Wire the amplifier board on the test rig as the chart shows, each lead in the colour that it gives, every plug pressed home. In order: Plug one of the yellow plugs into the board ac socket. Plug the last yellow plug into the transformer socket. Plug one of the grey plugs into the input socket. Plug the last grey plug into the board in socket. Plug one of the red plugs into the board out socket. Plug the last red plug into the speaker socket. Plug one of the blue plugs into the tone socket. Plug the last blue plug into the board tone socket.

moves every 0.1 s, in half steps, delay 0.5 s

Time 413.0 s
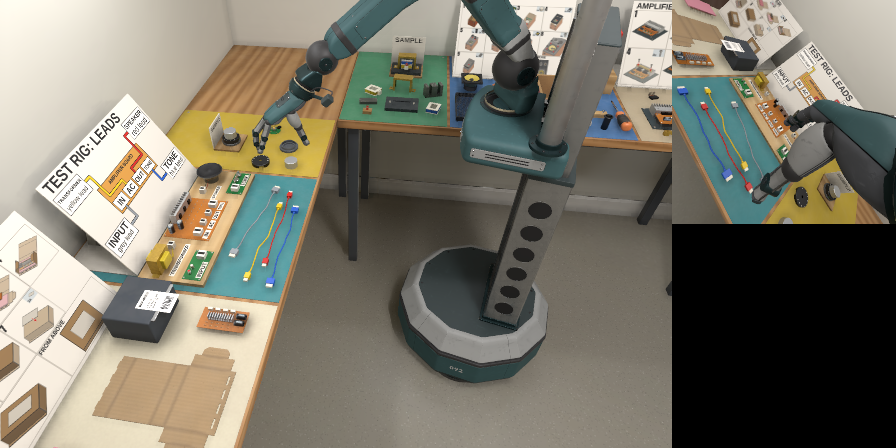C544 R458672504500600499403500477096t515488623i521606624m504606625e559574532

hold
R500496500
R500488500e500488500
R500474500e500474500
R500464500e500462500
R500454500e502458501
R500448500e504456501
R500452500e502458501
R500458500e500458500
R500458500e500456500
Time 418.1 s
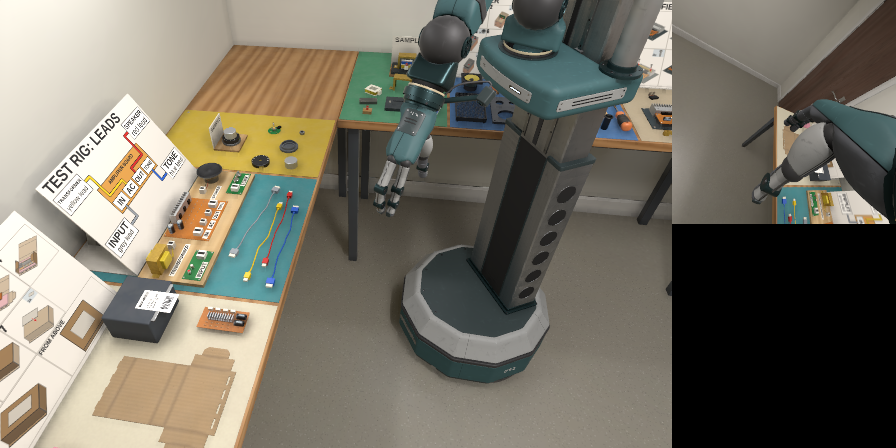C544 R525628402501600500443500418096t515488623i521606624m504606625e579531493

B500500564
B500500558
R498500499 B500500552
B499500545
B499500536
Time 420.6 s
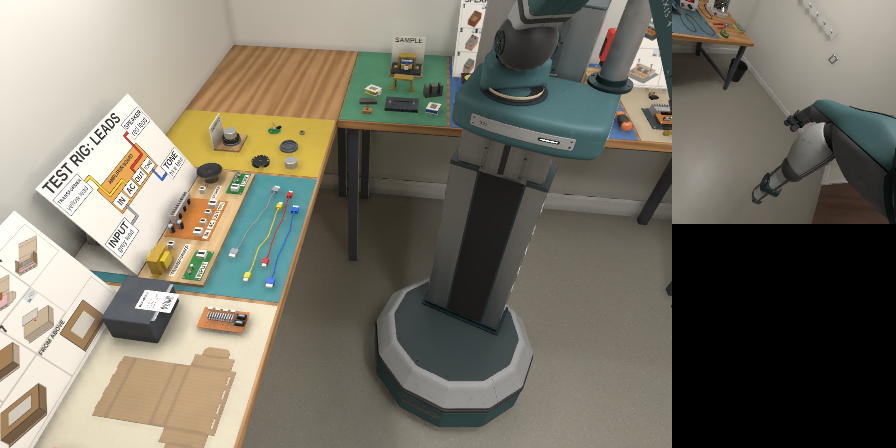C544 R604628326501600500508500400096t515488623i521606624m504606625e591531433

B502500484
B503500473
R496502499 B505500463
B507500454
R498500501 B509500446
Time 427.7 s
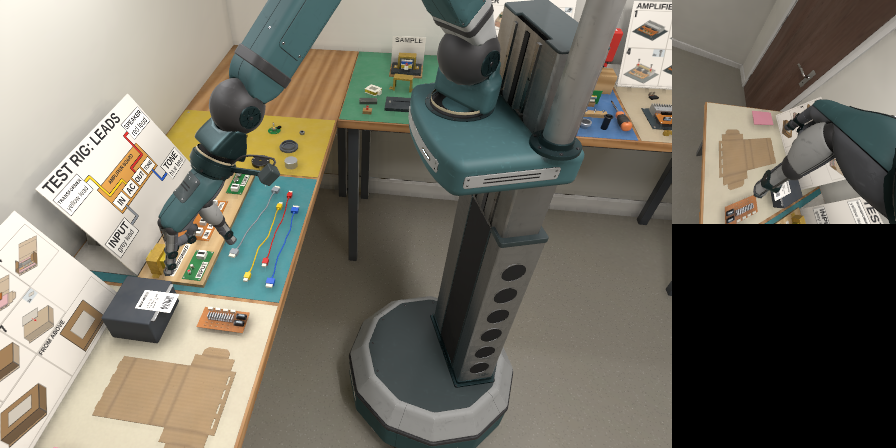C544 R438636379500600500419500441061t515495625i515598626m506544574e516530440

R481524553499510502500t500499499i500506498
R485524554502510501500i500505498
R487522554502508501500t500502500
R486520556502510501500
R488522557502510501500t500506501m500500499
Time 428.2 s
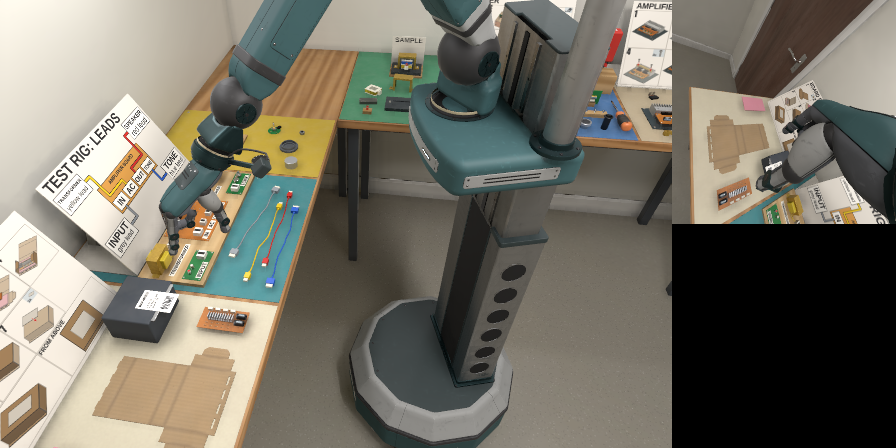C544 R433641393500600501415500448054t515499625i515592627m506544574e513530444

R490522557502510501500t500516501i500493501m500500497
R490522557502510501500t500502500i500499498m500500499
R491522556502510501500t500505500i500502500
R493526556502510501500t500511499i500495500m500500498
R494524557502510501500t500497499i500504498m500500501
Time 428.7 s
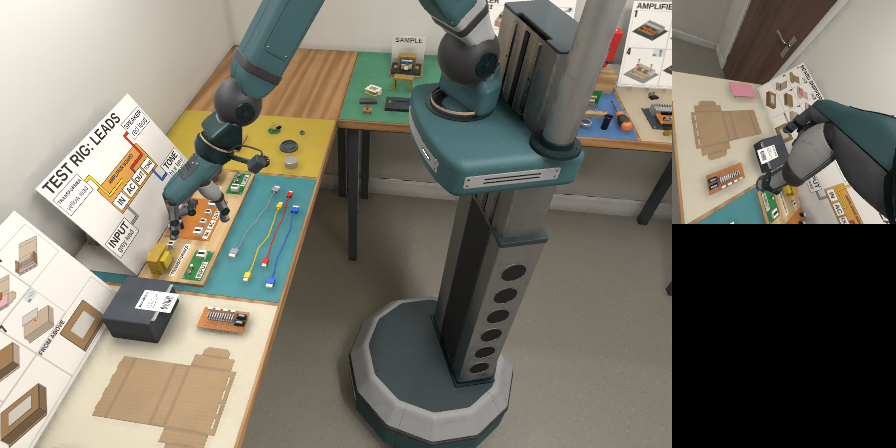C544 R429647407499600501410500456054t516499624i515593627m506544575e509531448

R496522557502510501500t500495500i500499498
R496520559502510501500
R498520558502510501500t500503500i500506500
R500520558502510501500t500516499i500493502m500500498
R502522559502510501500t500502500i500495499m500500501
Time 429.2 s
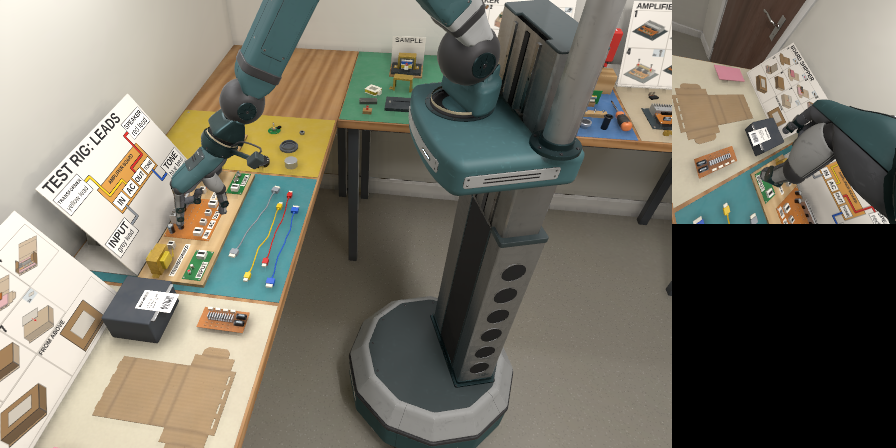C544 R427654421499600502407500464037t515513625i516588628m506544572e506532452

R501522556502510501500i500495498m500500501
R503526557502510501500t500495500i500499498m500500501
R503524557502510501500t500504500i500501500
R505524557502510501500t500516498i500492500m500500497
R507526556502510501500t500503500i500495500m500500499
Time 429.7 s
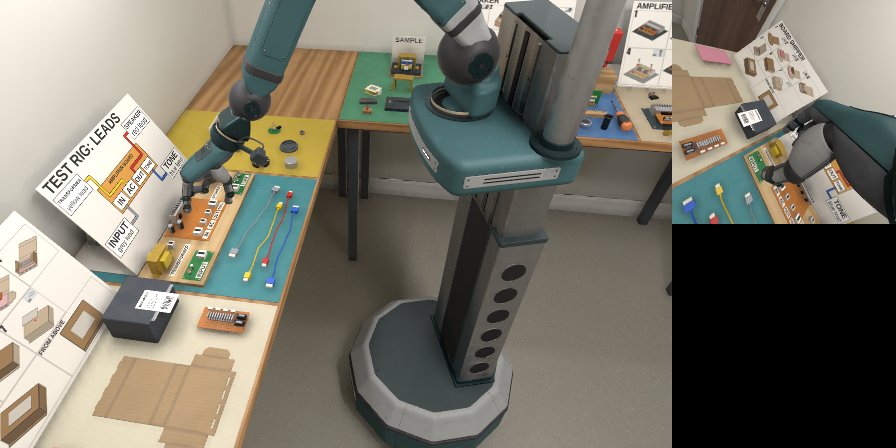C544 R427659436499600503404500472036t515515624i515589628m506544573e503533457

R508528554500510500500t501509499i501485499m500500498
R510526553500510500500t500496501i500498500m500500502
R513528549502510501500t500497500
R515528550502510501500t499495500i499504500
R515528550502510501500t500499500i499500500
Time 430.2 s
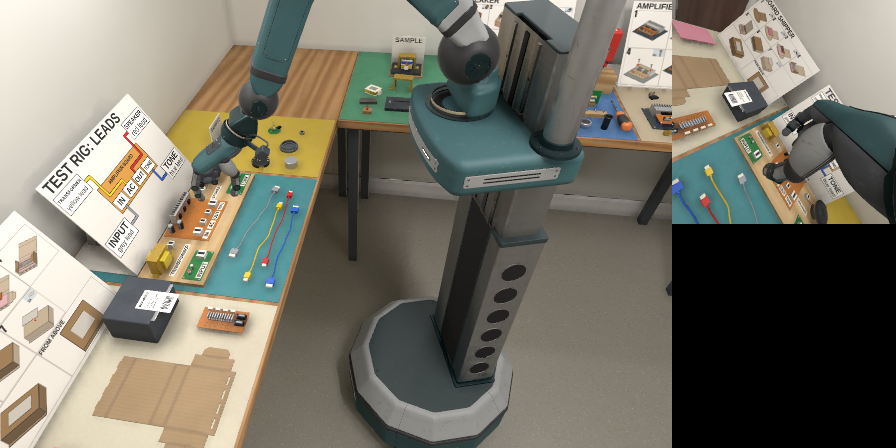C544 R428666451499600505402500481029t515519624i515582626m506544573e499536462

R516532548502510501500
R518534549502508501500t500501500
R520536547502508499500t500507499i501494499m500500499
R521534543502508499500t500504500i501496500m500500499
R524536542502508501500t500509499i501491499
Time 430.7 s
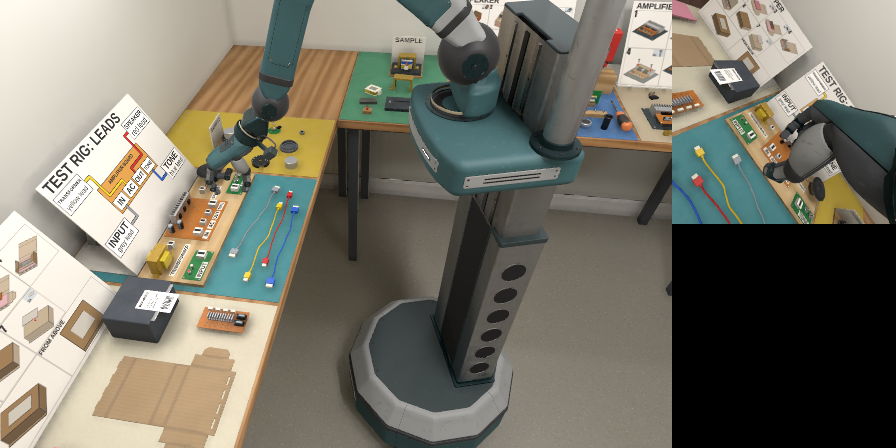C544 R431673464499600505400500490030t515516624i515579625m506544574e495539468

R524536540502508501500t500502500i500498500m500500501
R526538541502508501500t500507499i500493499m500500499
R526538541502508501500t499500501i499499501m500500501
R526538541500510500500t500505499i500494499m500500499
R525536538501510498500t500500501i500500501m500500501
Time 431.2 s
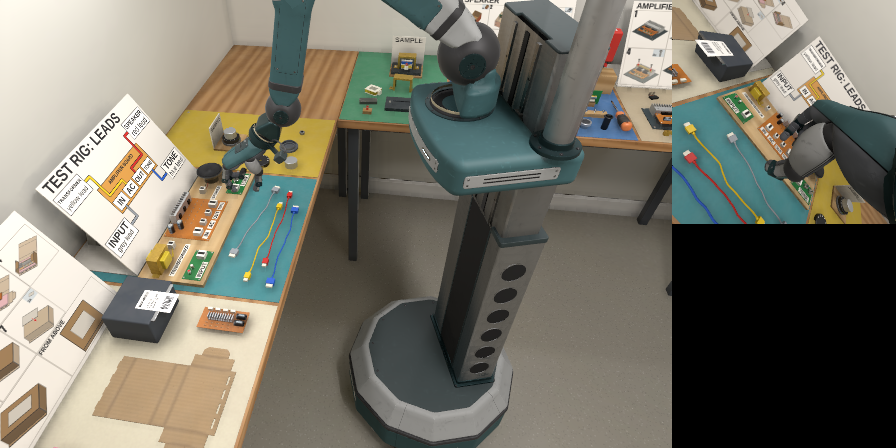C544 R437682475500600506400500498022t515521624i516573625m506544574e490544474

R525538536502508499500t501505499i501495499m500500499
R526538541502508501500t500500501i500500501m500500501
R528546556502514501500t500505499i500494499m500500499
R526552570502518501500t500498500i499501500m500500501
R519546574500518500500t499499500
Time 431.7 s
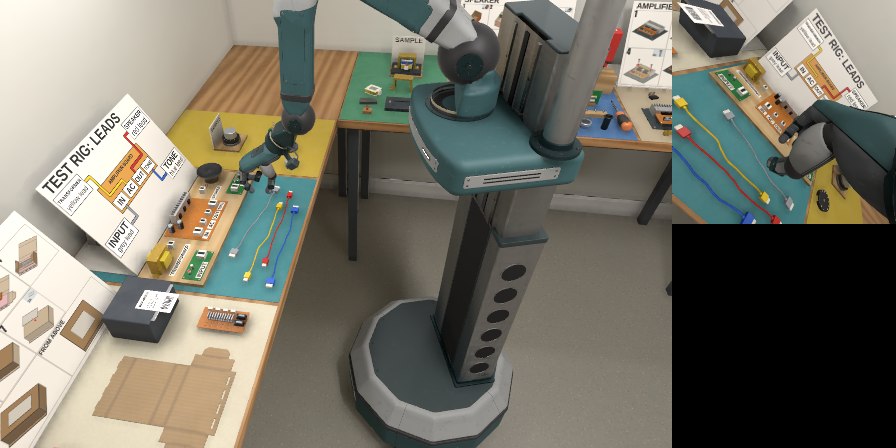C544 R443693485501600507400500506013t515527624i516567625m506544574e485552480

R508536569500516500500t500498501
R504524553500512500500
R503514534500508500500
R503506519
R502502507
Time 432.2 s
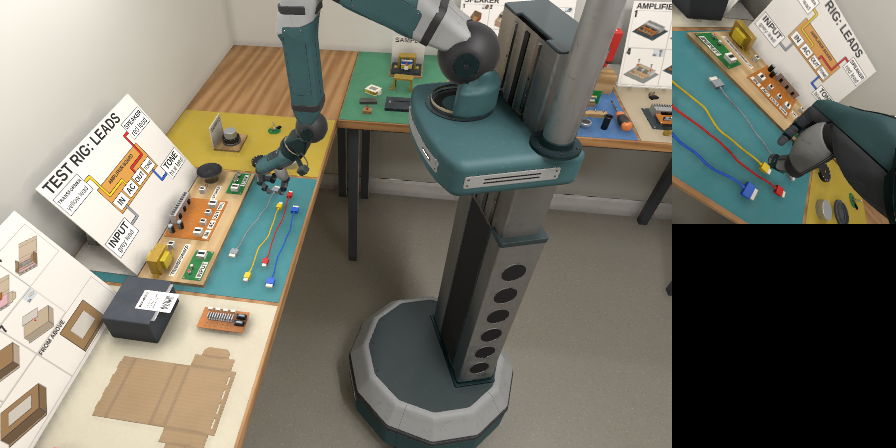C544 R450705499502600508402500518010t515529624i516564625m506543574e481562491

hold
hold
R497514495500498500500
R495530488502496501500
R494544484502494501500
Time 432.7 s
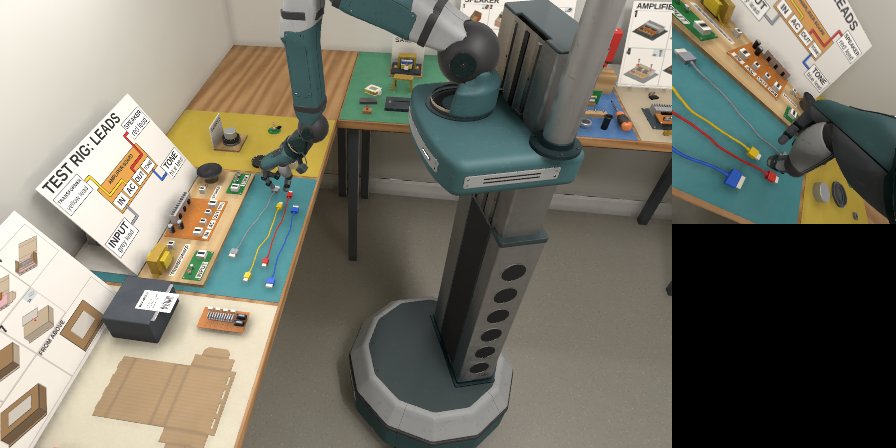C544 R451709509503600508404501526012t515528625i515566625m506544574e481568499

R492550483502494501500
R495544488500496500500
R499532496500498500500
R501522498
R501514498
R500506500
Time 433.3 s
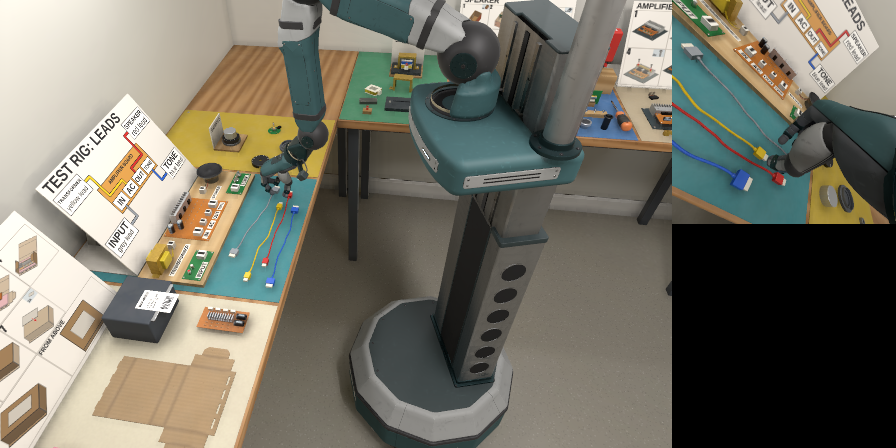C544 R450715507502600509403500524012t515528625i515566625m506544574e479574498

hold
Rt500506500i500497501
hold
Rt500506500i500495500
Rt500501499i501493499
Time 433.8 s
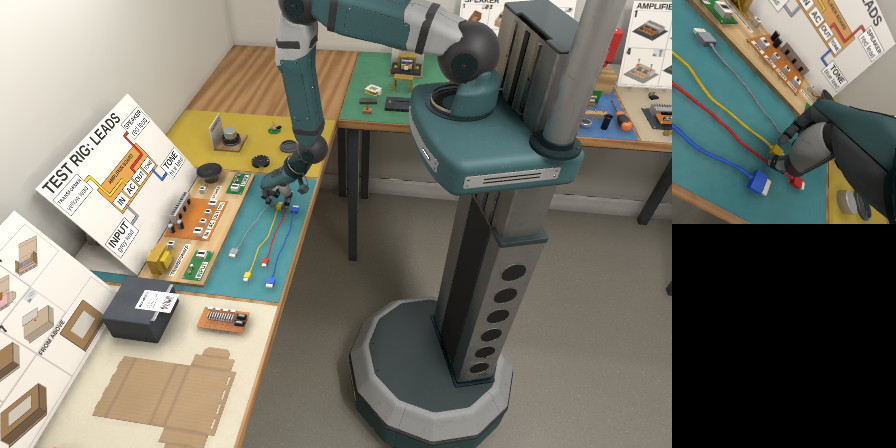C544 R450723505502600509402500522012t515528625i515566625m506544574e477582498

Rt500501499i501493499
Ri501495500
Ri500496500
Ri500496501
R498502499502498501500i500497500
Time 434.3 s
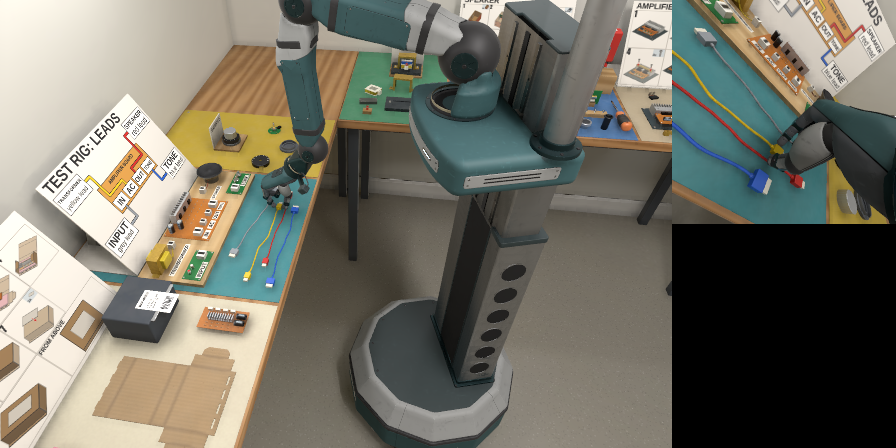C544 R450723505502600509402500522008t515530625i515562626m506544574e477582498

R498502499509486498500t500505499i500497499m500500499
R500502500518476497500t500507499i501496498m500500498
R501504498521470498500
R501504498523468498500m500500498
R500504500525468501500i500498499
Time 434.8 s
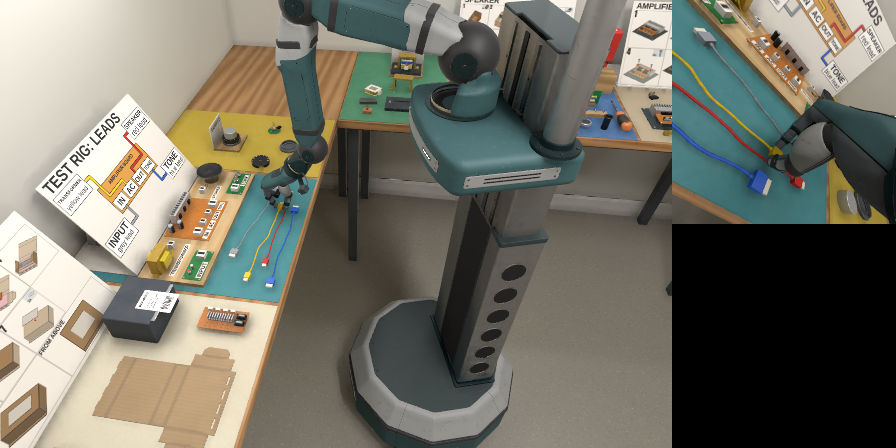C544 R450723505502600509402500522006t515528625i516556627m506544574e477582498

R500506500526470503500
R501508502526470503500
R501508504528472504500
R501510504529472506500
R499512504529472508500
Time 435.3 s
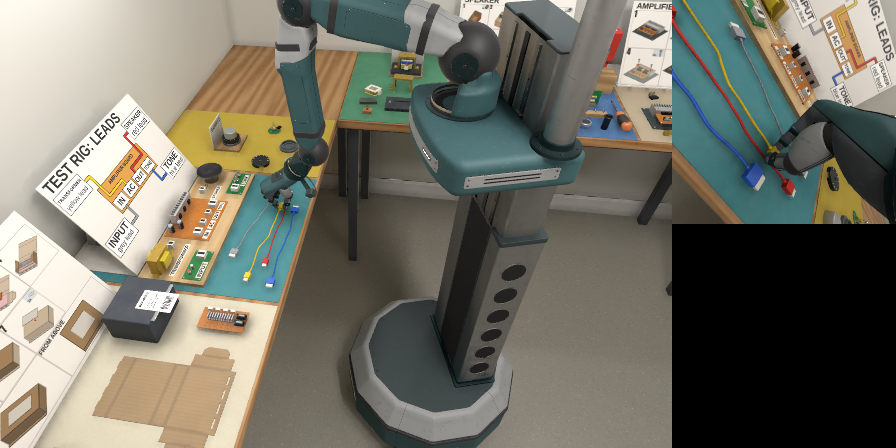C544 R450723505501597526400501499004t520529625i516553626m506544572e476582497

R499514504530474511500
R498514506530476513500
R498516506531478515500
R497516503531478515500
R498514501531480515500
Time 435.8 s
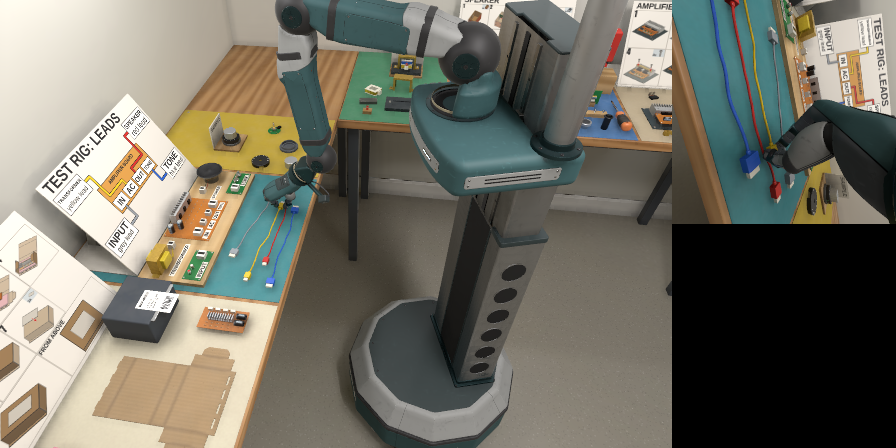C544 R450722506488588547404501474002t525532624i516555626m506544572e475586495

R498514501531482517500
R498512501532484519500
R497512503530486519500
R498508501520492512500
hold
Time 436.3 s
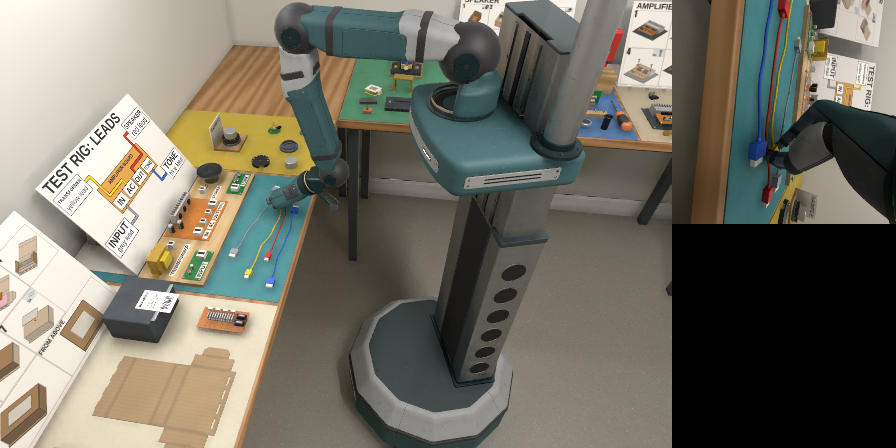C544 R450723506469571563411501455002t519532624i516555626m506544572e474595494

hold
Rt500506499i500498499
R498502499
Rt501507499i501497499
hold
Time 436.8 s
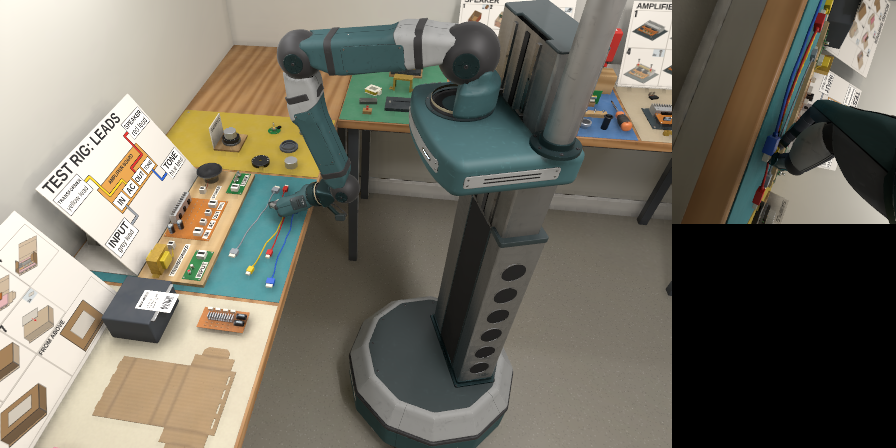C544 R450724507454551573416501446002t515531624i516553626m506544572e474608493

Rt502509499i501495499
Rt502513497i501491497m500500498
Rt502517496i502487496m500500497
R498498499m500500497
R496490499m500500497
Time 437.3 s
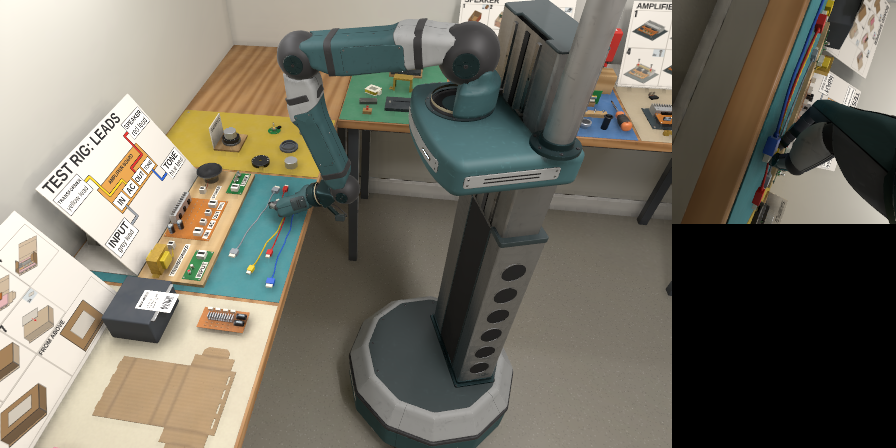C544 R450724507453550573416501446002t514530625i517552626m506544572e474609493

R493468494491502502500m500500497
R492446483483504501500
R485434465473504501500m500500497
R477430448467502499500
R474430437463502498500
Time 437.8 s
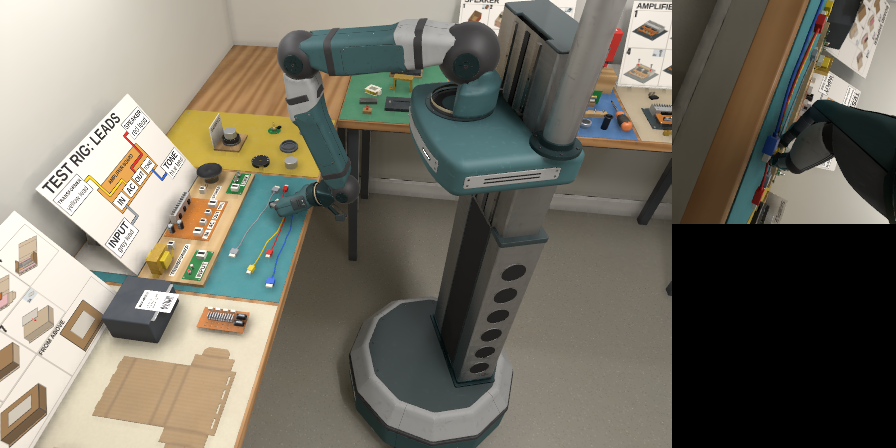C544 R450724507453550573416501446003t513530625i517553626m506544569e474609493

R473432432461504497500m500501498
R474432430461504497500
R472432430464504496500
R472432430462506494500
R472432428463506492500
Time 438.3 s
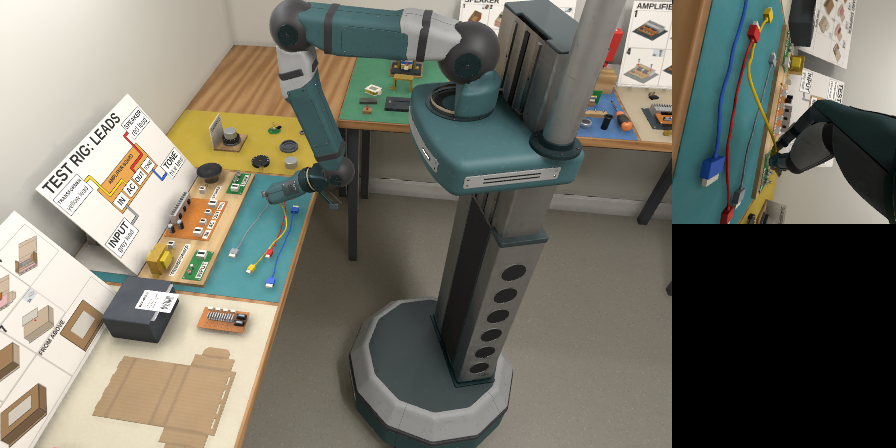C544 R446709498455565561415489449003t513530626i518553626m506544564e472592488

R471432427463508492500
R468434429463508492500
R468434431465510490500
R469434431466512488500
R471438434466514488500
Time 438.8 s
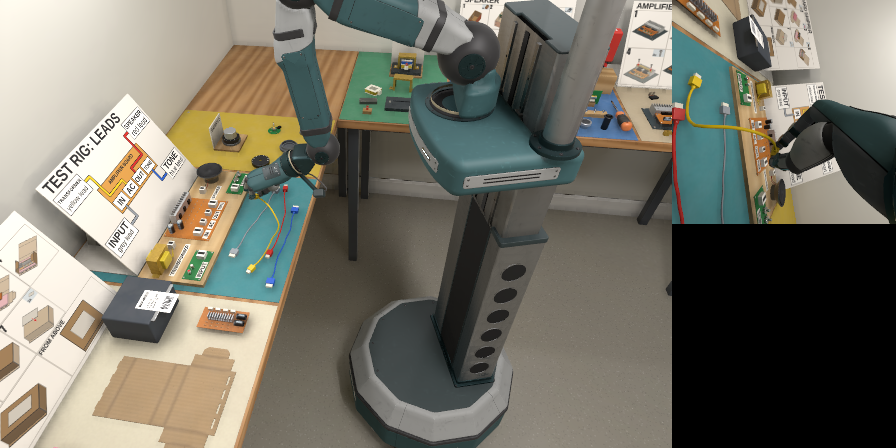C544 R439692479461584537412476460003t512530626i518553626m506545563e477567476

R473450441468514489500
R472480465472518490500
R472516496477520492500
R473552530487518494500
R472574556496516499500
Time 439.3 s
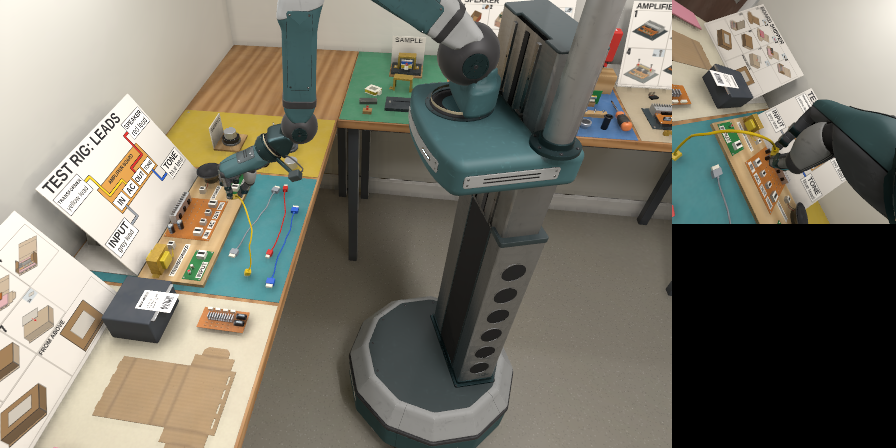C544 R431674460471595511406474477003t512530626i518553626m506545563e489546466

R467578574500516500500
R461574580500516500500
R453572580499516502500t505517495
R447572579501514502500
R439570568502512501500
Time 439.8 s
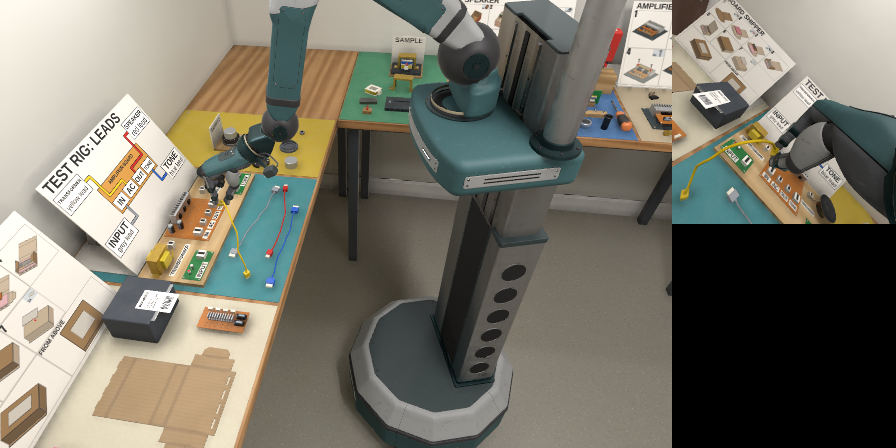C544 R424677457479598496402478497003t512530626i518553626m506545563e489546465

R434568558500510500500
R442562544
R454554531501504502500
R474538518
R490522507
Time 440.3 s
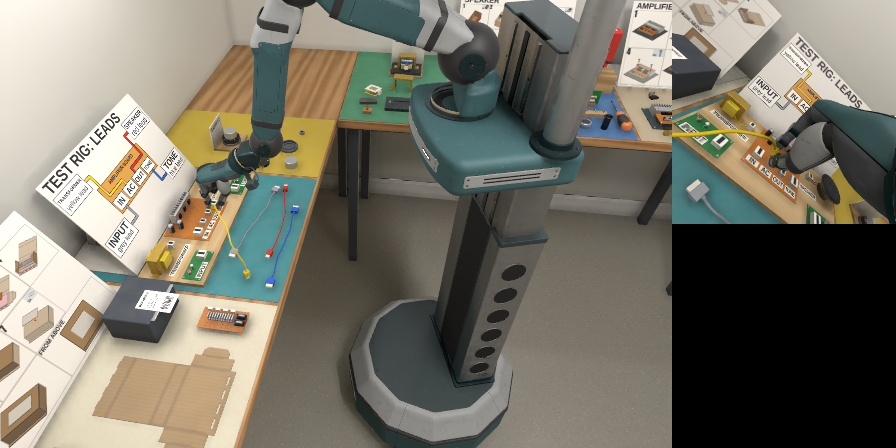C544 R412697477478598499403478511004t513530625i518553626m506545563e477565475

R497508503
hold
hold
hold
R501502502492508500500
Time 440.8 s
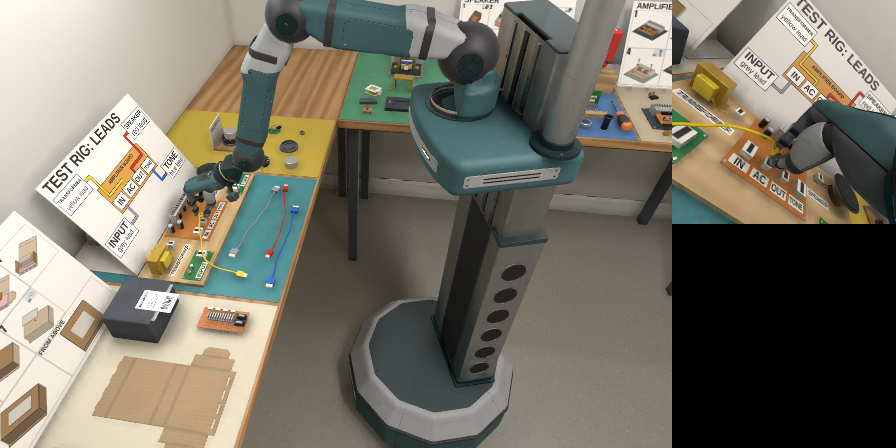C544 R400711485478598500404478516004t513530625i518553626m506545563e472583480

R501504504484516500500
R500504506479520500500
R502504507481518501500
R503508505488512499500
R502510501
R504506499500500500500
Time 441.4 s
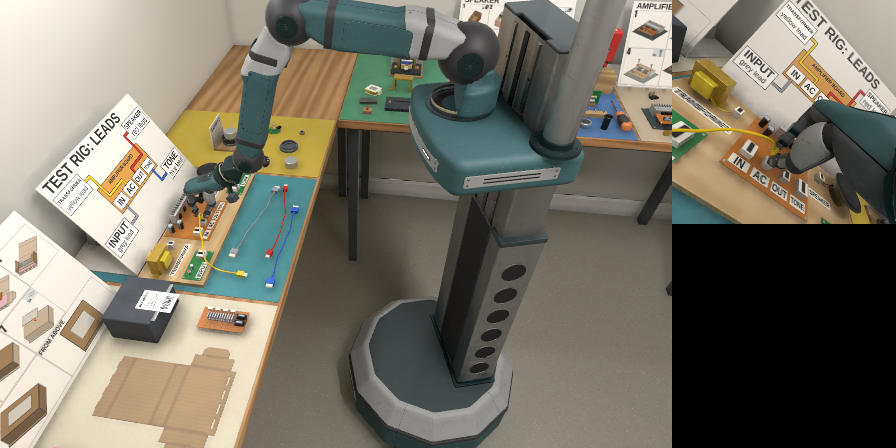C544 R400712485477597498404478518004t513530625i518553626m506545563e472585480

R509502498501500498500
R502502499499500489500
R494504498498500479500
R494506500498500477500
R498506501499500483500
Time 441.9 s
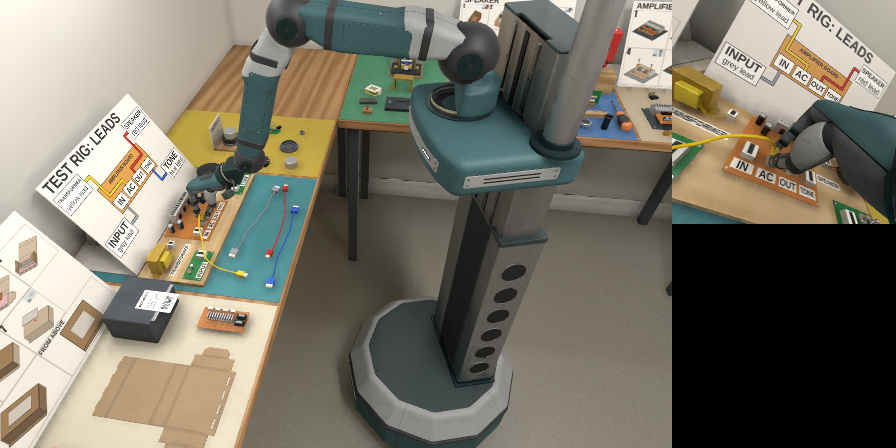C544 R400713486477597488407482533004t513530625i518553626m506545563e472586482

R498506506497500487500
R500506508499502489500
R502506509498502491500
R504506509498502491500
R502506507
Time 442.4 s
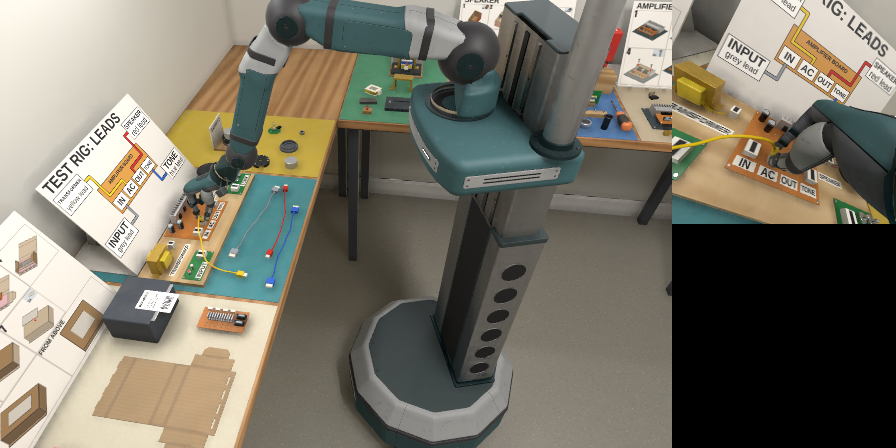C544 R400714486488598487406493532003t513530625i518553626m506545563e472585481

R501508502
hold
hold
hold
Rt501509498i500493498
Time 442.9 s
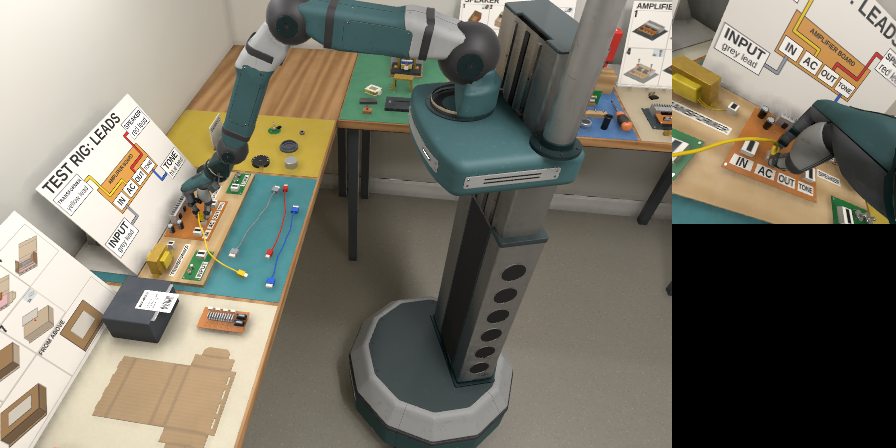C544 R400714487497599486406502534004t514530625i518553626m506545563e472585482

R504508501t500501500i500501500
Rt500498500i500502501
R504506501502498499500t500496500i500504501
R501502496506490500500t501494499i499515501m500499503
R502498492513480499500t502496499i498516500m500499506
